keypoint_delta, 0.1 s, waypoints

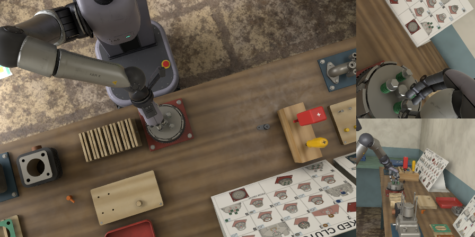R -66 1006 118, 0 100 1, 45 1 -90, 17, tips 13 25 104, 20 53 105, 5 55 106, -8 35 50. Base. Camera 1122, 0 99 11, 100 0 0

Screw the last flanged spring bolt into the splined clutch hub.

R499500500485500484516499513t500500500i500500500m501500499r500499503 B500500500
